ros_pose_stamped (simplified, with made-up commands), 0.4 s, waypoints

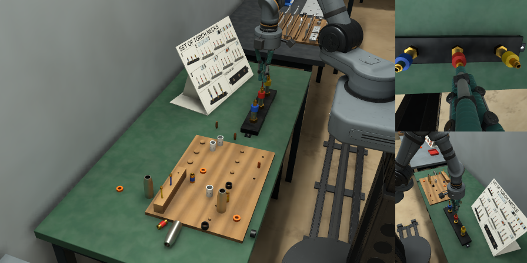R 430 -237 158, 0 0 -100, 68 -73 0, 7. Base. Camera 165 1161 892, 29 -76 -58, -93 -36 0
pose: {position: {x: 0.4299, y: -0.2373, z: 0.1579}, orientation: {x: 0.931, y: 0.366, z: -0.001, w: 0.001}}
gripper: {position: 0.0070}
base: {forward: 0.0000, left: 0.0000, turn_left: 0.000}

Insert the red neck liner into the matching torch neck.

pose: {position: {x: 0.4300, y: -0.2370, z: 0.1306}, orientation: {x: 0.931, y: 0.366, z: 0.001, w: 0.003}}
gripper: {position: 0.0005}
